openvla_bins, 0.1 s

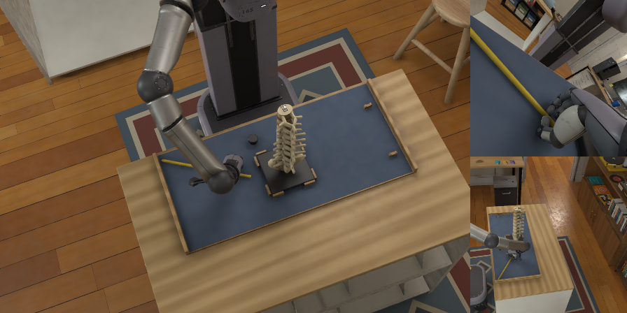R -10 50 1846, 8 43 90, 25 -88 39, 0, tips 15 29 88, 16 48 88, 6 37 59, -8 34 53. Base. Camera 2475, -7 -43 -90

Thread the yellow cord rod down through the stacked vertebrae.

129 128 127 128 128 128 44 127 126 129 128 129 128 128 128 128 128 128 128 128 128 128
